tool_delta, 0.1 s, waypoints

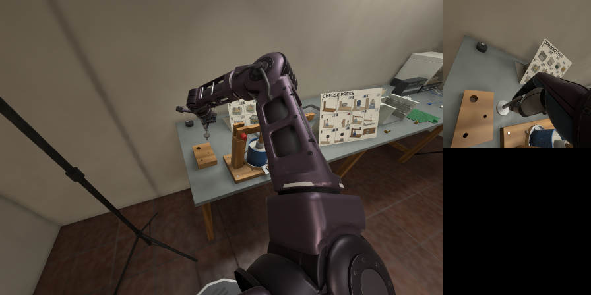R -70 392 570, 0 100 0, 26 0 97, 0, tips 13 33 105, 13 48 105, 6 38 53, -9 35 47, -18 35 43. Base. Head -38 42. Camera 591, 0 67 74, 100 0 0

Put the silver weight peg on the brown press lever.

R500500485500500500501t502511495i502491497m500500500r501499501l501499500 B500501500 E505500
